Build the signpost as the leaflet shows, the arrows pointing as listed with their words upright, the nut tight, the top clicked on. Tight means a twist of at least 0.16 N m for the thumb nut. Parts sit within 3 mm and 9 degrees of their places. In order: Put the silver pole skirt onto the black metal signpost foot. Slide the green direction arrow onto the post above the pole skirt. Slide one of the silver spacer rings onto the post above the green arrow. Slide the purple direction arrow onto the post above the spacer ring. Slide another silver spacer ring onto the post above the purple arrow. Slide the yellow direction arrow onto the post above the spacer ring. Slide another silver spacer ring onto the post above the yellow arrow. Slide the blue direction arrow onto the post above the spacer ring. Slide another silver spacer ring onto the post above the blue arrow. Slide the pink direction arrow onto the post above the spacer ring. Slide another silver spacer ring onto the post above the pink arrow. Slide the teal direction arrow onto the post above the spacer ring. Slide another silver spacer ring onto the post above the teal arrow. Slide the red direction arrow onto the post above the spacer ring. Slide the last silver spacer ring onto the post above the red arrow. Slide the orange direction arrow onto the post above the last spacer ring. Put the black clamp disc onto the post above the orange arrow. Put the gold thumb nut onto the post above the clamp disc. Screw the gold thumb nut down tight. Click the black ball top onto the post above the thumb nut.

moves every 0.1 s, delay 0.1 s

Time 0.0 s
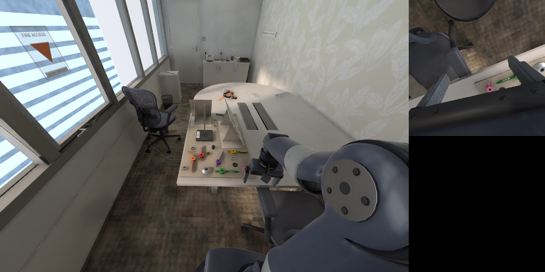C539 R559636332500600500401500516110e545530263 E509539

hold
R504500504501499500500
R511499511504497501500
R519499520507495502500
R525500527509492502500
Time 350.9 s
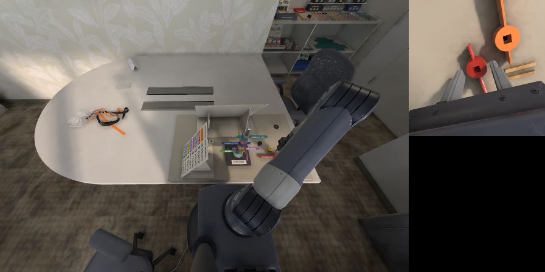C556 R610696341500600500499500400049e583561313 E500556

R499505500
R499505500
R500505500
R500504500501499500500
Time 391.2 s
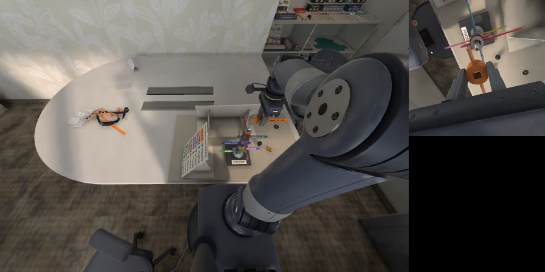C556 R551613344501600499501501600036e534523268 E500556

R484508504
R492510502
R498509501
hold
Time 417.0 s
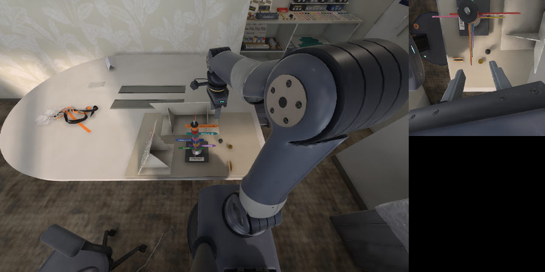C557 R516615357500600500475500597047e534526280 E500556

R546503507500510499500
R544504507501509499500
R542511506501509499500
R538519505500508500500
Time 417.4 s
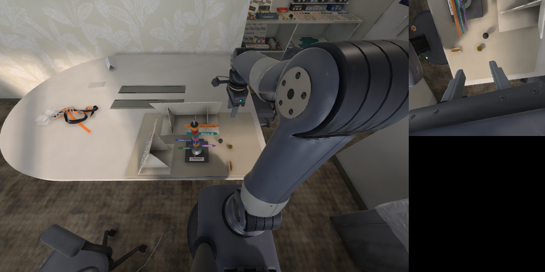C557 R536617360500600500490500599047e538526282 E500556

R528530505500506500500
R517538504
R509543502500501499500
R504544500
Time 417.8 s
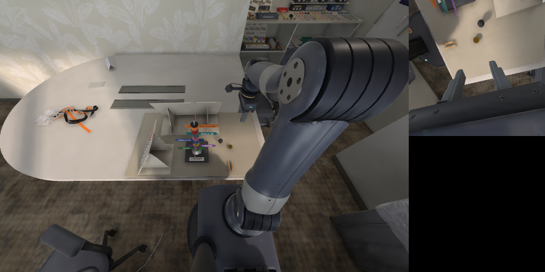C556 R546631365499600500497500600047e540529294 E500556

R501544500
R501545499
R501545499
R500544499
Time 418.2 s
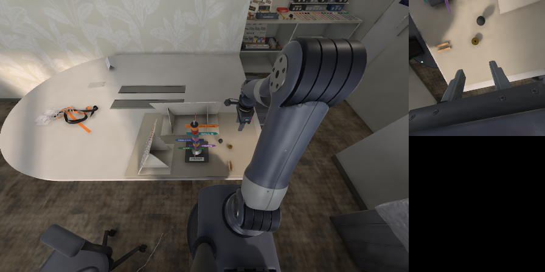C557 R547651362500600500497500600047e542534303 E500556

R499545499
R498544499
R498544499
R497542498
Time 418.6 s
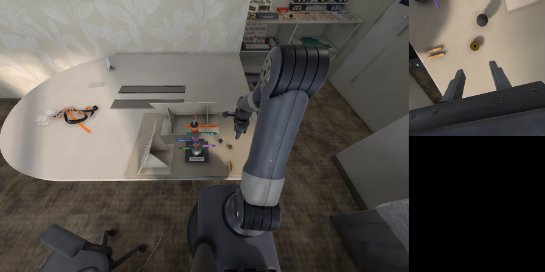C556 R548670362500600500498500600047e544543317 E500556

R496538498
R496533498
R497526500
R498520499
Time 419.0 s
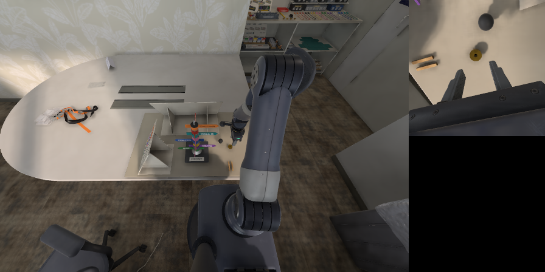C556 R546687361500600500498500600047e544552327 E500556

R499514499
R499510499
hold
hold
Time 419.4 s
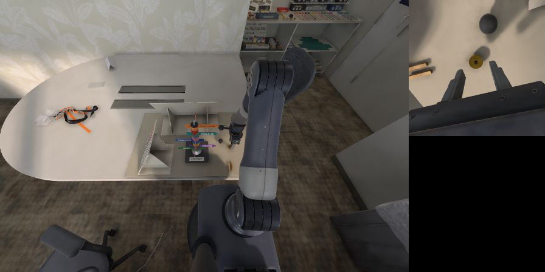C556 R545693361500600500498500600047e544556330 E500556

hold
hold
R501500499500501500503
R501502499500503500500
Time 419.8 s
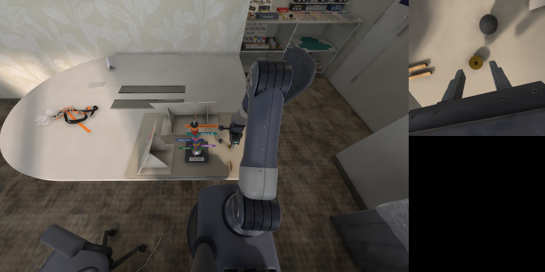C556 R546693361500600500498500600050e544555330 E500556

R500504499500505500492
R500505499500505500500
R500506499500505500500
R500505499501505500500
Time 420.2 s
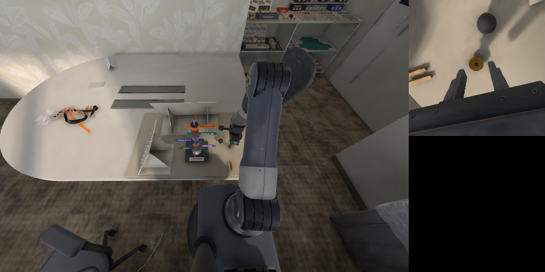C556 R546695361500600500505500600042e544557331 E500556

R500505500501506500500
R500505499500506500500
R500505499500505500500
R500505499500505500503
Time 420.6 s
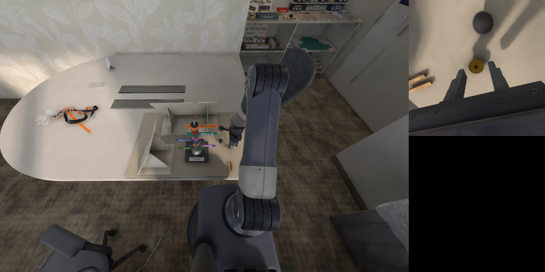C556 R545697361500600500514500599042e544559333 E500556

R500505499500506500500
R500505499500506500494
R500505499500505500500
R500505499500505500500
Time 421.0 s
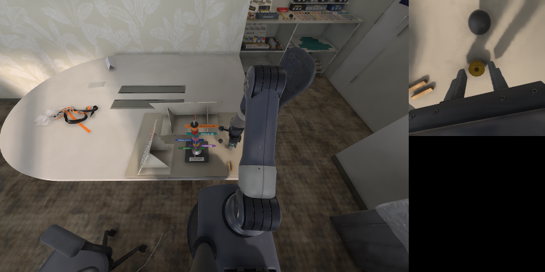C556 R545700361500600500522500598039e544561334 E500556

R500505499500505500500
R500504499500504500500
hold
hold
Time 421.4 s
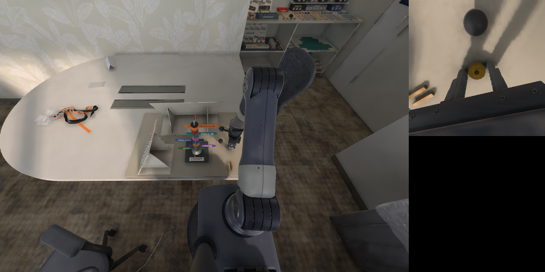C556 R545702361500600500527500596039e544562335 E500556

R501499499500500500461
hold
hold
hold
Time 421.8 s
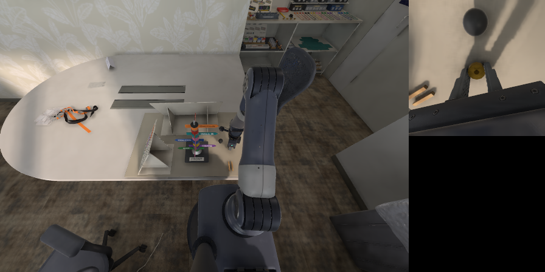C556 R545702361500600500527500596028e544562335 E500556

hold
hold
R501493500
R501485500
R502475499
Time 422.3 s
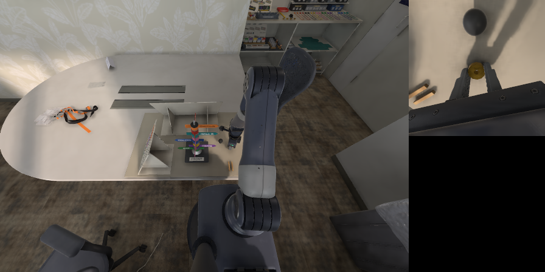C556 R545699361500600500527500596028e544560333 E500556

R503468499
R504460500500497500500
R504455500500495500500
R504452499500494500500
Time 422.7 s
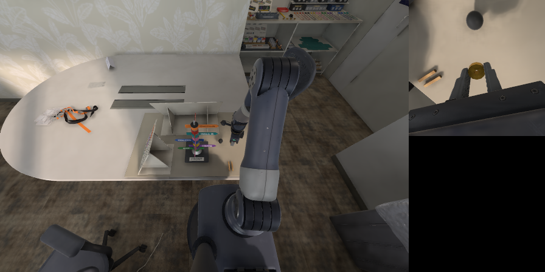C556 R547682361500600500524500597028e544548323 E500556

R505452499500493500500
R505453499500493500500
R505454499500493500500
R504453500500492500500
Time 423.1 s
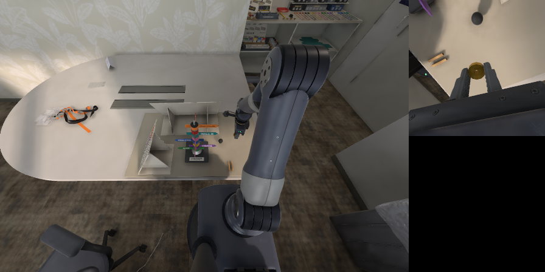C556 R549662361500600501513499599028e544537308 E500556

R503452500499490500500
R501457500499487500500
R499463499500484500500
R496472498500484501500
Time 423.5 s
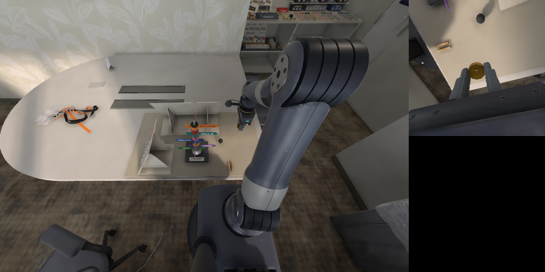C557 R548643361500600500494500600028e541531296 E500556

R495476499500483500500
R495480499500483500500
R495483499500483500500
R495485498500484500500
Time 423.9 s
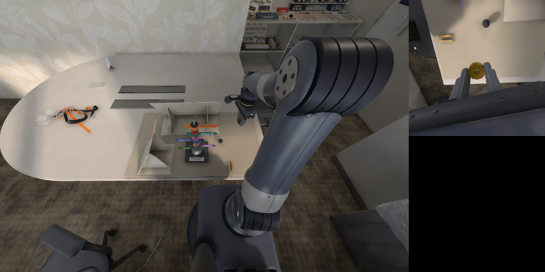C556 R547634360500600500469500595028e541528290 E500556

R494486499500484500500
R494486499500483500500
R494486499499483500500
R494486498500483500500
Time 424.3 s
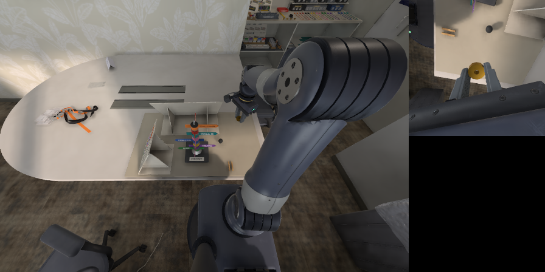C557 R543628360500600500446500584028e539528287 E500556

R494486498500483501500
R494486498500484501500
R494486499500483500500
R494487498500483500500
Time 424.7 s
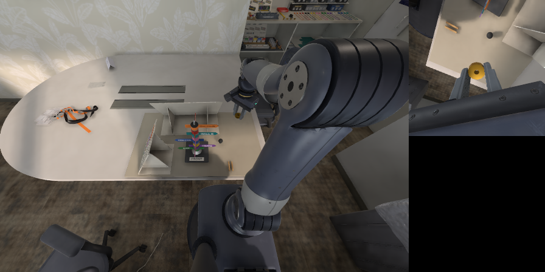C557 R540622359500600500426500567028e538527283 E500556

R493488498500484500500
R492488498500484500500
R492489498500483500500
R492489498500483500500
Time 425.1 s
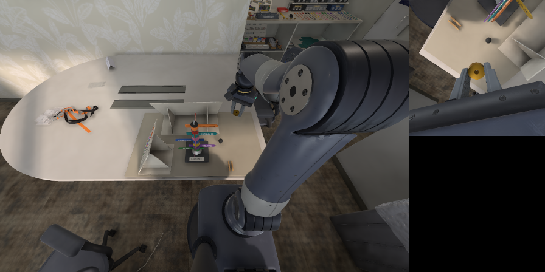C557 R536617359500600500412500547028e537526281 E500556

R491490498500483500500
R491491498500483500500
R490492498500484500500
R490492498500483500500
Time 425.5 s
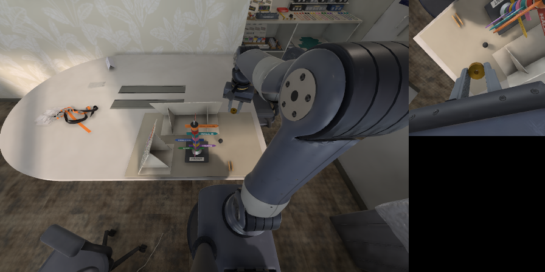C557 R532614358500600500403500523028e537526279 E500556

R489493497500483500500
R488494497500484501500
R488495497500484501500
R488496497500483500500
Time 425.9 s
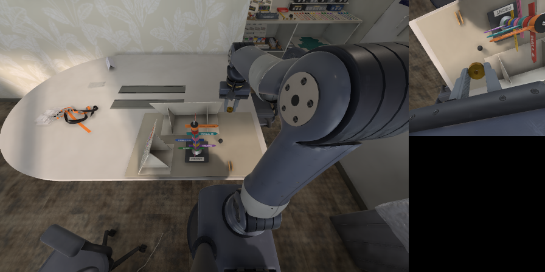C557 R527611357500600500400500498028e536526277 E500556

R488496497500483500500
R487496497500483500500
R486497497500483500500
R485497497500483500500
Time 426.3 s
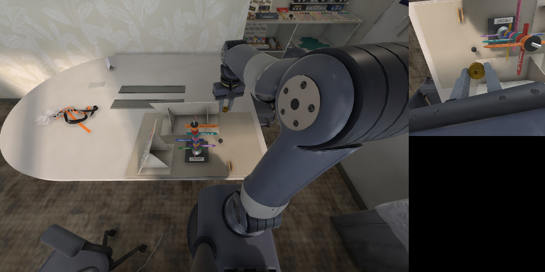C557 R521610356500600500404500472028e535525277 E500556

R485498497500483500500
R486498497500484500500
R486498497500484501500
R486498497500483501500
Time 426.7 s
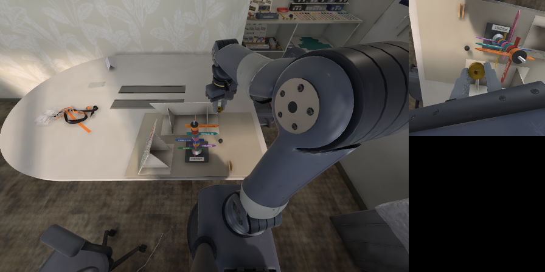C557 R514609355500600500414500449028e534525277 E500556

R486498496500483500500
R486499497500483500500
R486499497500483500500
R486498497500483500500
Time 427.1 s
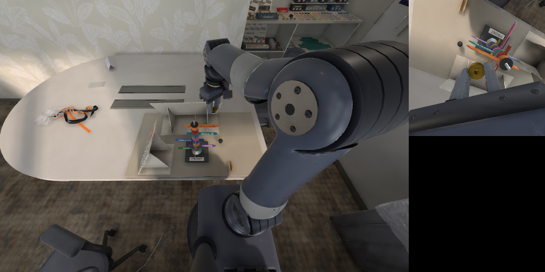C557 R508609354500600500430500428028e533526277 E500556

R486498497500484500500
R486498497500484500500
R485498497500483500500
R486497497500483501500
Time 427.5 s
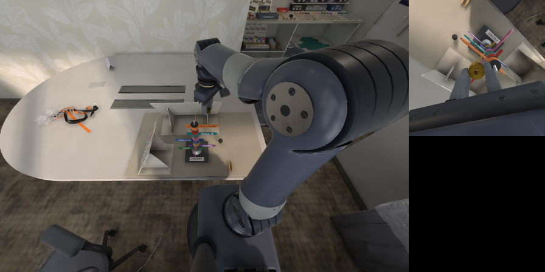C557 R501608353500600500450500413028e531526277 E500556

R486498497500483501500
R485499497500483500500
R484500497500484500500
R485502498500486500500
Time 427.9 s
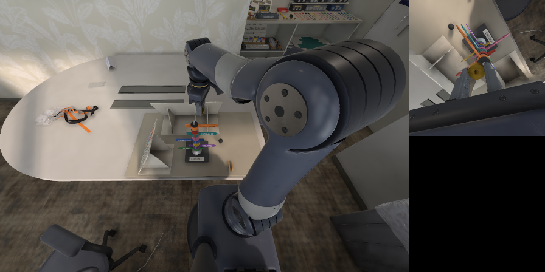C557 R494608352500600500474500403028e529526278 E500556

R487502499500488500500
R493501499
R498500499500498501500
hold
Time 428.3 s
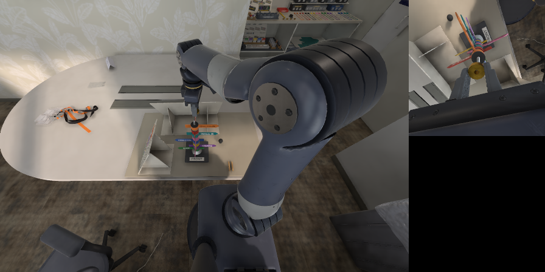C556 R492608352500600500485500401028e530526280 E500556

R502499500500500500500
R501499500
R497500500500497500500
R493502499500494500500
R493502499500494500500
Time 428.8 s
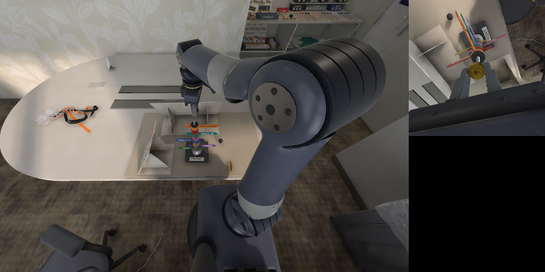C557 R489609352500600500488500401028e527527280 E500556

R496501500500496500500
R499500500
hold
hold
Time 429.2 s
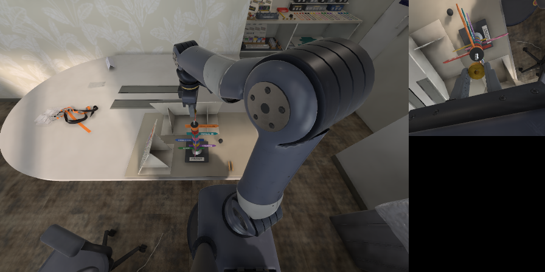C557 R488609352500600500493500400028e527527281 E500556

R501503499
R501507499
R501512500
R501515500
R502517499500499500500
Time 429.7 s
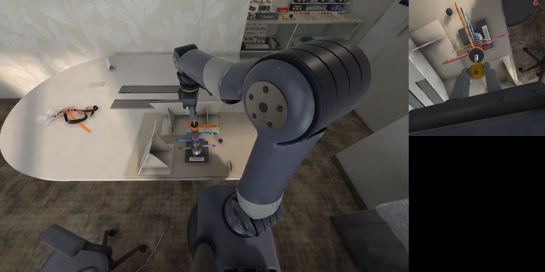C557 R487613352500600500493500400028e526527282 E500556

R502516499
R502513500
R501509500501500501500
hold
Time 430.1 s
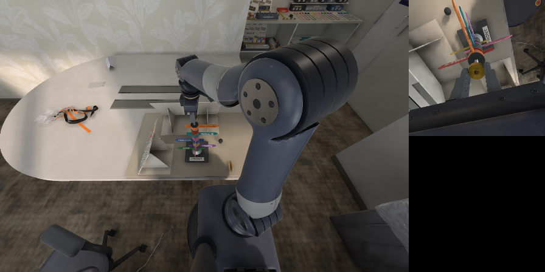C557 R488620352500600500494500400028e525528284 E500556

R501500499
hold
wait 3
R501500499
R501501499
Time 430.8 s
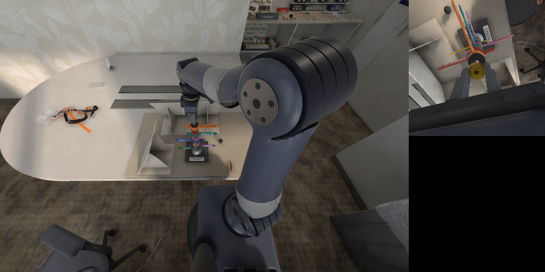C557 R488621352499600501494500400028e525528283 E500556

R501501499
R501501499
R501501500
R501501500
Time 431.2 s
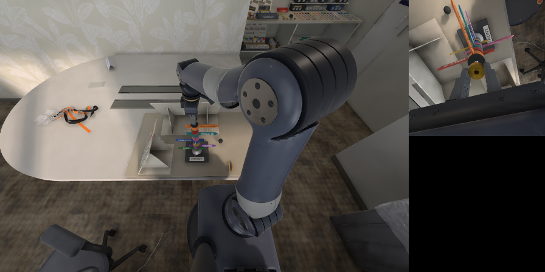C557 R488621352499600501494501400028e525528284 E500556

R501501499
R501502499
hold
R501501499
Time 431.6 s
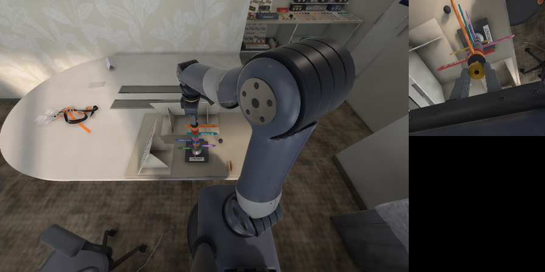C557 R488622352499600501494501400028e525528284 E500556

hold
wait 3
R501500500
hold
R501501500
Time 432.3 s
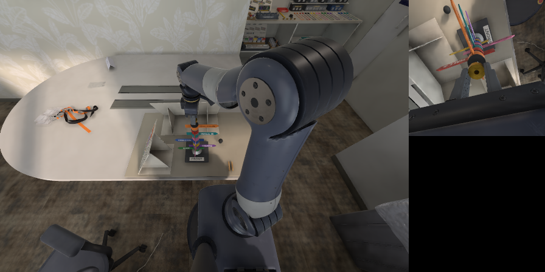C557 R488623352499600500494500400028e525528284 E500556

R501501499
R501501499
R501501500
R501501500
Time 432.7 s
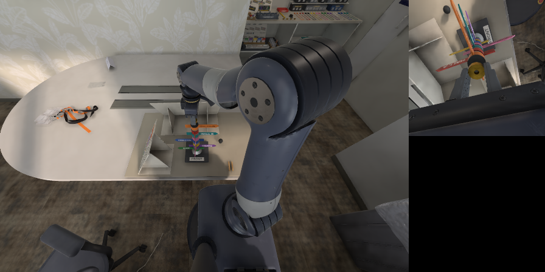C557 R488623352499600501494501400028e525528284 E500556

R501501500
R501501499
R501502499
hold
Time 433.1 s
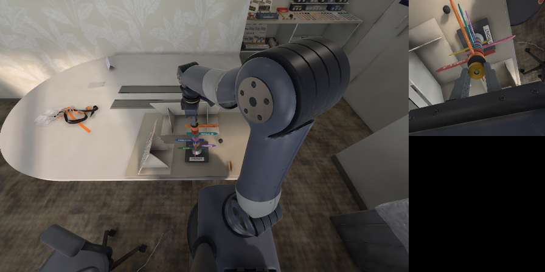C557 R488624352499600501494501400028e525528285 E500556

R500501500
R501501499
R501501499
R501501499
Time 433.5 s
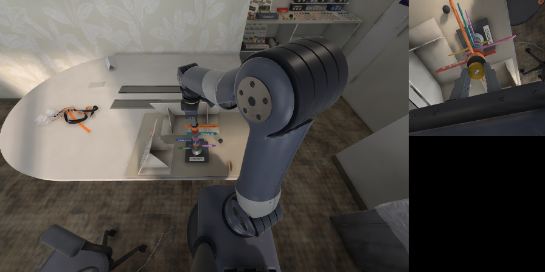C556 R489625352499600501494501400028e526528285 E500556

R501501500
R501501500
hold
R501500499
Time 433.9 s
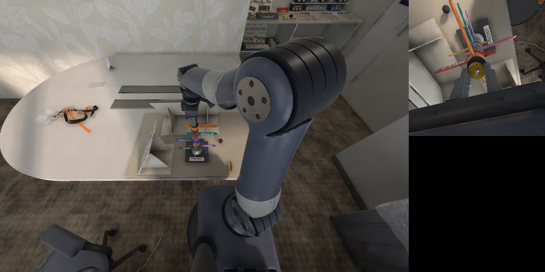C557 R488626352499600500494500400028e524528285 E500556

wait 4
R501500499
R501501499
hold
R501501499
